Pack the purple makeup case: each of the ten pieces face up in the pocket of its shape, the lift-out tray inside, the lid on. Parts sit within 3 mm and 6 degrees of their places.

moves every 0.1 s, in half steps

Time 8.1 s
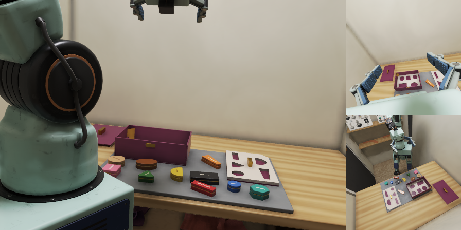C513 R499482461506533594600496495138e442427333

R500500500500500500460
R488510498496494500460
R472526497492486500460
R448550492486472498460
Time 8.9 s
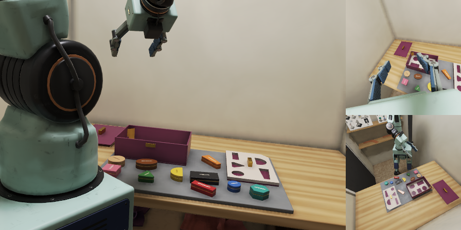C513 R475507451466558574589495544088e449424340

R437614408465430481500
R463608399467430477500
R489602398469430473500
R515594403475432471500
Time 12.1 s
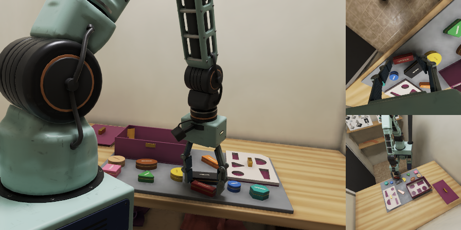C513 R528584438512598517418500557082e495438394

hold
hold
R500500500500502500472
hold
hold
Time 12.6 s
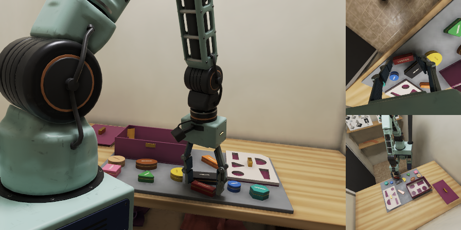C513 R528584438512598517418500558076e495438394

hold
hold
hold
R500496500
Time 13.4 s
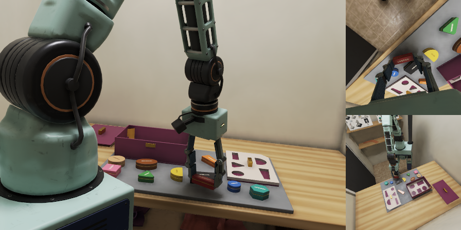C513 R529578439512598517419500559065e492435391

R528466553500520500500
R540482575500532500500
R545492589500540500500
R547498591500546498500
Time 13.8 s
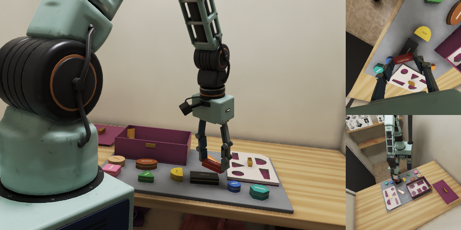C513 R537573453515598514434499575065e489438400

R547498591500550498500
R547500591502550498500
R549500591502552498500
R549502591502550498500
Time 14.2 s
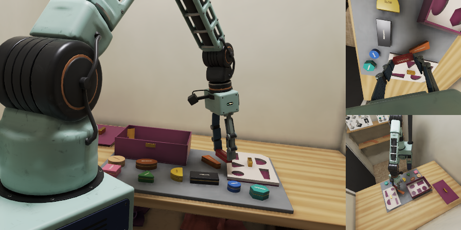C513 R547573473519598507468500595065e487451417

R549502593502548498500
R549504591502546498500
R547506587502542498500
R540512577502534498500
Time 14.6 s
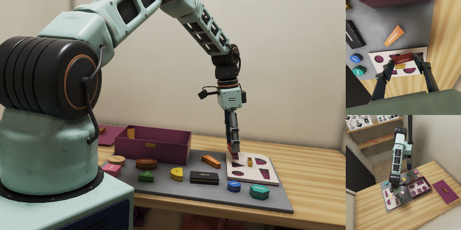C513 R557573493520598499502501600065e491471431

R530516559502522498500
R521516537502514498500
R511508518504506500500
R504502506
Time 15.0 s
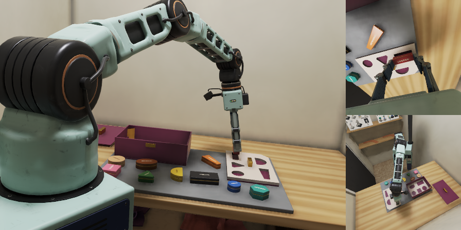C513 R562577501520598497515500599065e496487435

hold
hold
R500506500
R500514500
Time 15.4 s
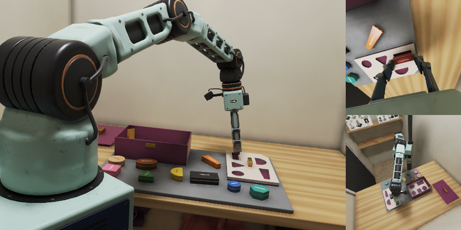C513 R562577501520598498514499599065e496486435

R500518500
R500516500
R500512500
R500510500
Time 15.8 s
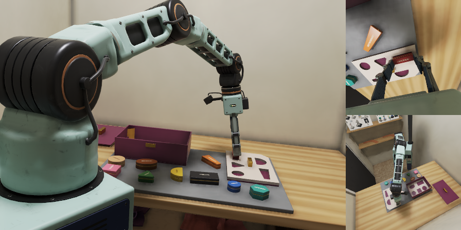C513 R562580502520598498514499599065e497488436

R500508500
R500508500
R500508500
R500508500
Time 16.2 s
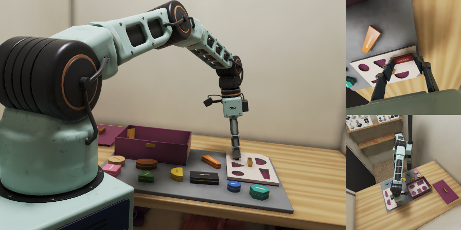C513 R562582502520598498514499599065e497489436

hold
R500502500
hold
hold
R500500500500500500527
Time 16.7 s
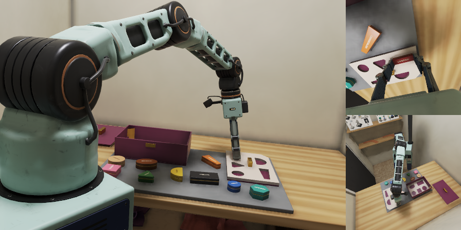C513 R562583502520598498514499599065e497489436

hold
hold
hold
hold
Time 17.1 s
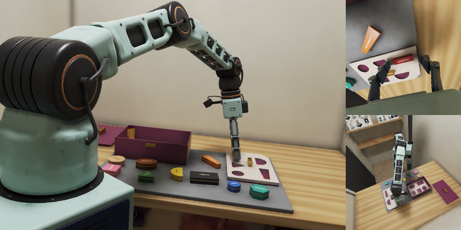C513 R562583502520598498514499599092e497490436

hold
R500498500
R498486498
R494472496500494498500
R478470485500482494500
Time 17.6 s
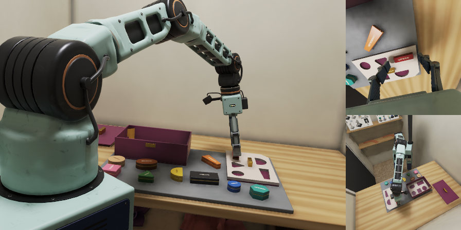C513 R561579501522598499511499599092e496486436

R459480471500468490500
R445488462500454486500
R439492456499446484500
R439496454501444484500
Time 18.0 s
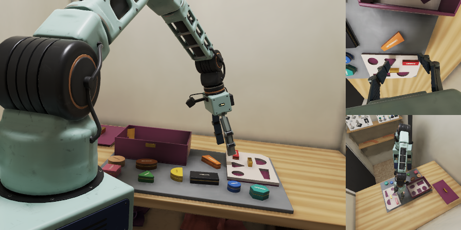C513 R549577493531595509475499597092e483465430

R439498456504448486500
R451500466502462490500
R465502475500478494500
R482502487500490498500
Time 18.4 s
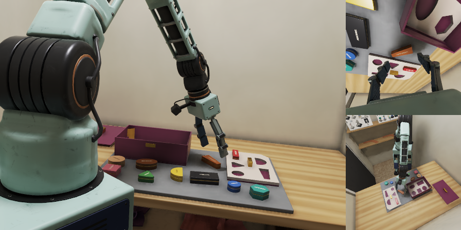C513 R539577486535592520451500587092e476453423

hold
hold
hold
R500510500
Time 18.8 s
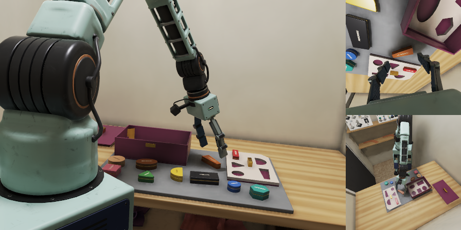C513 R539577486534592520451500587092e475452422

R500520500
R500526500
R500528500
R500524500
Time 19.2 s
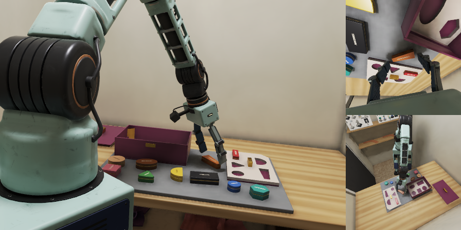C513 R539582486534592519451500587092e476455424

R500518500
R500510500
hold
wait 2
R500500500500500500472
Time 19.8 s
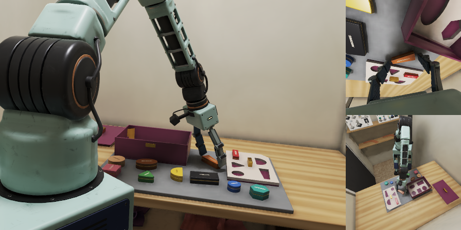C513 R539584486534592519451500587092e476456426

hold
hold
hold
hold
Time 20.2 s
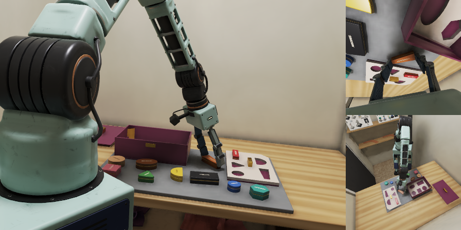C513 R539584486534592520451500587075e476456426

hold
R502492498500502500500
R504478498500504500500
R516464494500510500500
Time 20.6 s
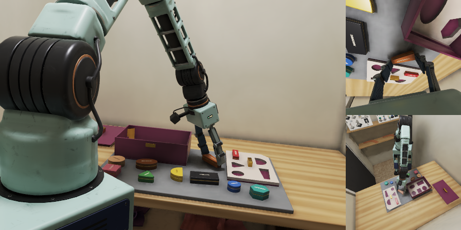C513 R540582485535592519452500588075e476455425

R536458485500520500500
R553462476500528500500
R563470472500532500500
R565482470500532500500
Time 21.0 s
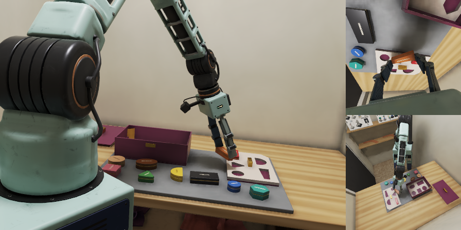C513 R548574482537592513467500594075e477454423

R565490470500534500500
R565496470500534498500
R565502470500532498500
R567504470500532498500
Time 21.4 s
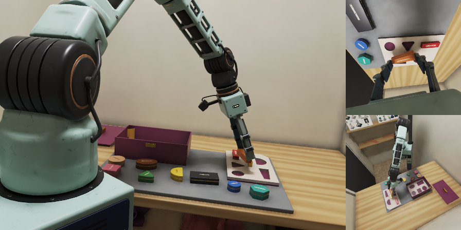C513 R564573474539592502495500600075e482458426

R567510468500530500500
R557514472500524500500
R539518481500516498500
R522514489500508498500
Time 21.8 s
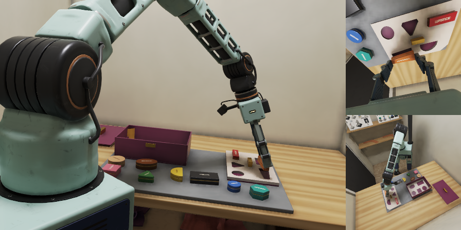C513 R576576468539592495513500599075e488465428

R508506498
hold
hold
hold
R500506500
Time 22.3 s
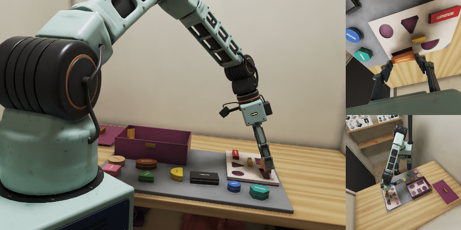C513 R577576468539592495514500599075e489466429

R500514500
R500518500
R500516500
R500514500
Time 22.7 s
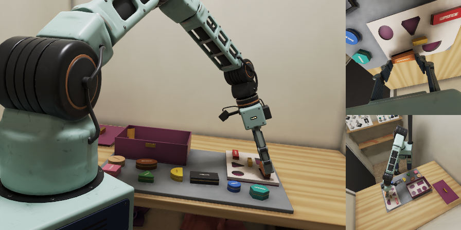C513 R577580468539592495514500599075e489468430

R500510500
R500508500
R500508498
R500510500
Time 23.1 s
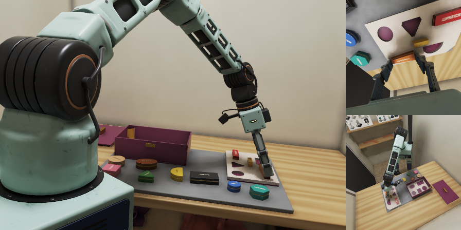C513 R577582468539592495514500599075e490469430

R500510500
hold
hold
R500502500500500500514
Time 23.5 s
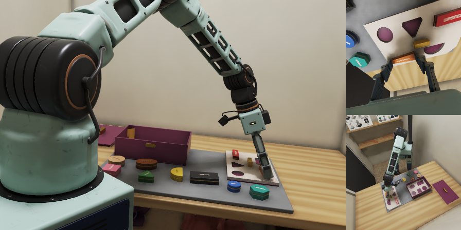C513 R577583468539592495514500599075e490470431

R500502500500500500511
hold
hold
R500496500
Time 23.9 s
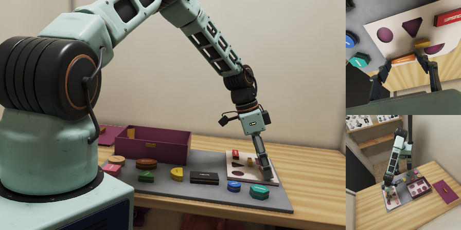C513 R577583468539592495514500599086e490470431

R500484500
R496470496
R482462485500496502500
R465460471500490502500
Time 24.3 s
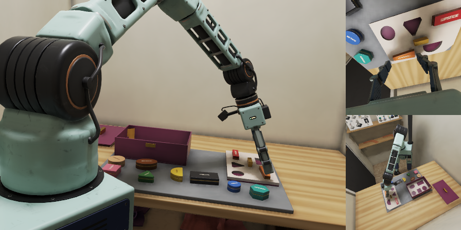C513 R576578466539592495513500599086e488465428

R447466456500486502500
R434476446500482504500
R430488442498482506500
R430498442498482506500
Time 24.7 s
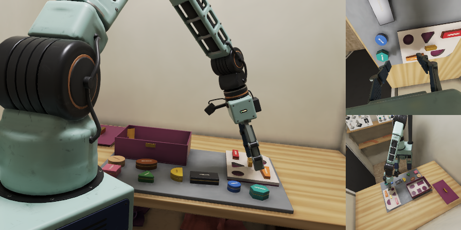C513 R563572455537593501500499600086e481450418

R432506446498482504500
R442512450498486504500
R459516465498492504500
R475518479500496502500
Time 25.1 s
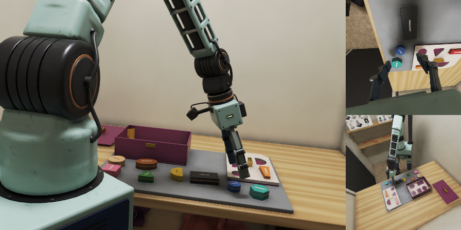C513 R550575445535594504489500599086e478443411

R490512492500498502500
hold
hold
R500500500
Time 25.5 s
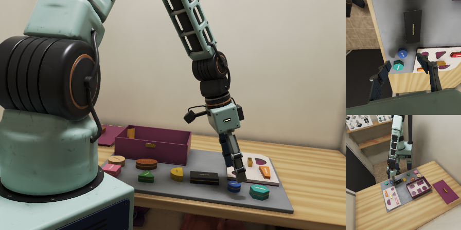C513 R549576444534594505488499599086e478442411

R500502500500500500466
R500510500
R500520500
R502526500
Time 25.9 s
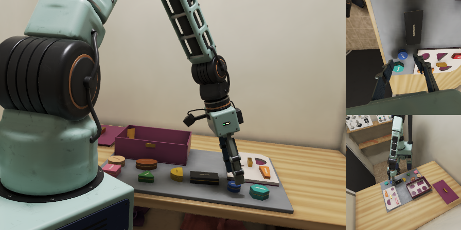C513 R549579444534594504488500599059e479444412

R502526500
R500522500
R498518500
R498510500
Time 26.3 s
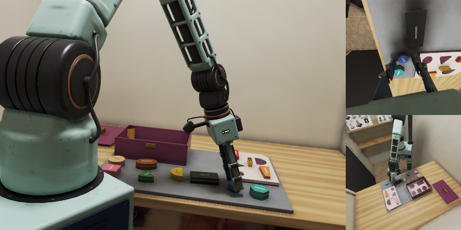C513 R549584444534594504488499599052e481446415

R500504500
hold
hold
R500500500500500500472
hold
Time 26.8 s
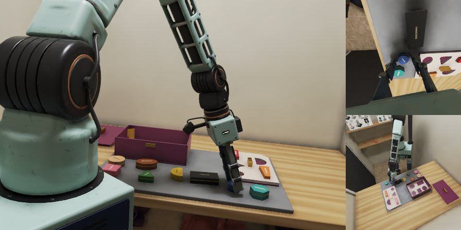C513 R549584444534594505488499599051e481447415

hold
hold
hold
hold
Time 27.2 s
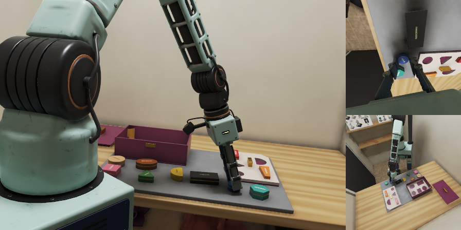C513 R549584444534594505488499599034e481447415

R500496500
R502486504500498500500
R504474512500494500500
R511470536500486500500
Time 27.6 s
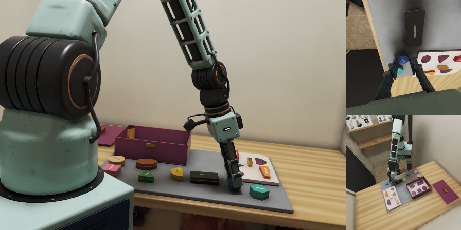C513 R549581445534594505486499599034e480445414

R520474559500478500500
R524482571500474500500
R524488571500474500500
R520494557502480500500
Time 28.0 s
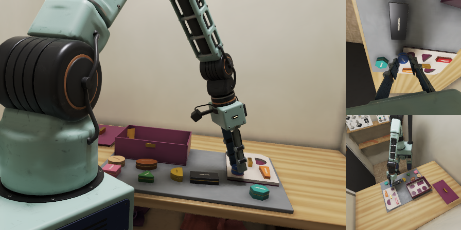C513 R553577457533594510471500596034e485447414

R513498540502488500500
R507500520502494500500
hold
hold
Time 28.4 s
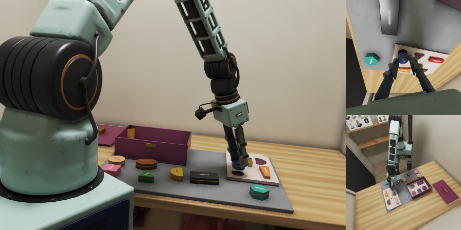C513 R556576465532594513463499593034e488448414

hold
R500506502
R500514502
R500518500
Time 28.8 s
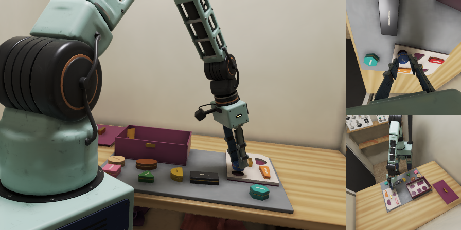C513 R556578465532594513463499593034e488449415

R500516500
R500512498
R500510500
R500508500
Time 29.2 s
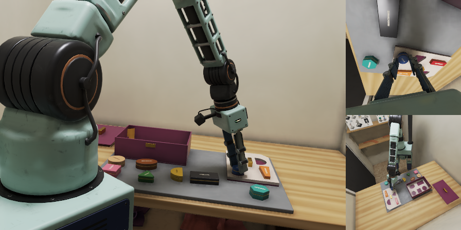C513 R556581465532594513463499593034e489451416

R500508500
R500510500
R500510500
R500506500
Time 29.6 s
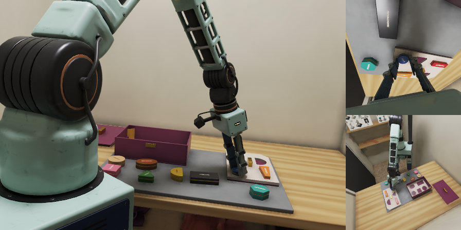C513 R556583465532594513463499593034e489452417

hold
hold
R500502500500500500525
hold
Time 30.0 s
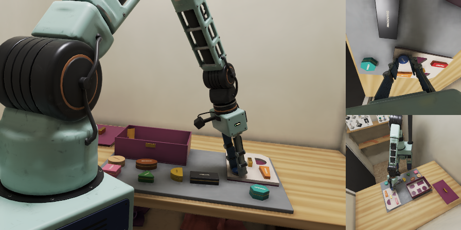C513 R556583465532594513463499593036e489452417

hold
hold
hold
hold
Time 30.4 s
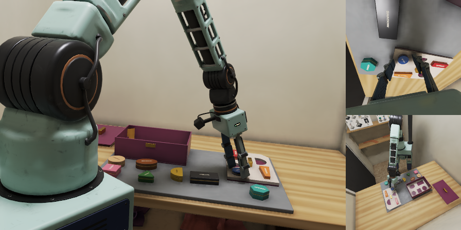C513 R556583465532594513463499593060e489452417

R500490500
R500476498
R503470484498496502500
R511476462498490504500
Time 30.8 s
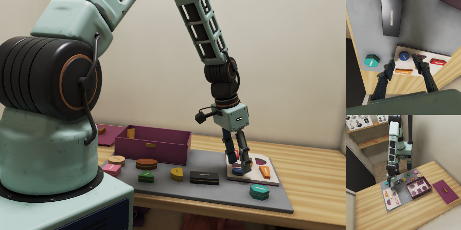C513 R556578463531594513461500592060e489449414

R518482437496484508500
R521486419494478512500
R521492415494474512500
R523496417494476510500
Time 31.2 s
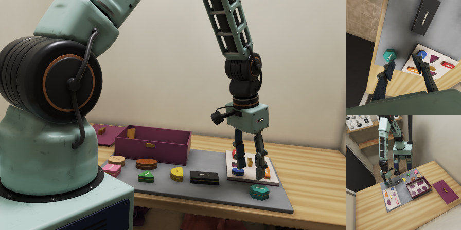C513 R561576445522597514446500584060e500443400

R518500431494482508500
R512500450496488506500
R507500472496494504500
R504500488498498502500
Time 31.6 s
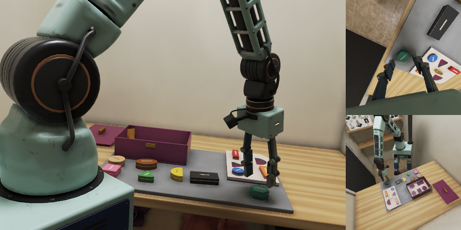C513 R563576436517598513440500580060e505442391

hold
hold
hold
R500510500
R500520500
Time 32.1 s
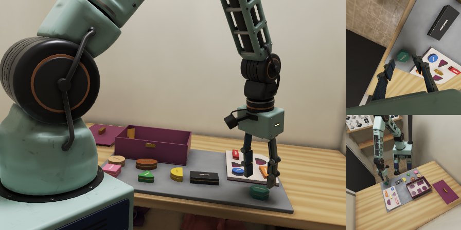C513 R563577436517598513440500580060e506442391

R500526500
R500528500
R500524500
R500518500
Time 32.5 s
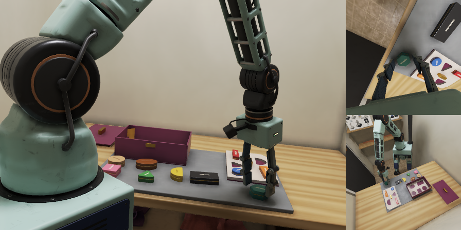C513 R563582436517598513440500580060e508445393

R500510500
hold
hold
hold
R500500500500500500472
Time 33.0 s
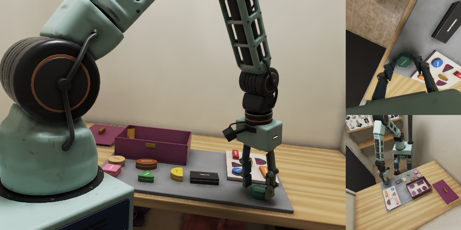C513 R563583436517598513440500580060e509446394

hold
hold
hold
hold
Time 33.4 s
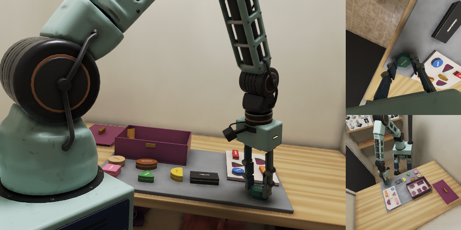C513 R563583436517598513440500580042e509446394

hold
R500490500
R498476500
R494454506500498500500
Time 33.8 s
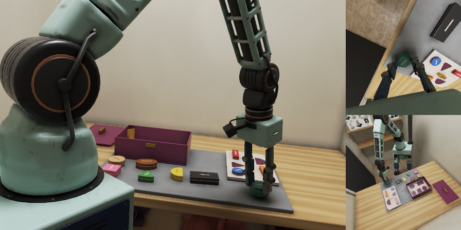C513 R563580436517598513440500580042e508445393

R489432516500496500500
R479422531500494500500
R465424547500494500500
R456440561498494500500
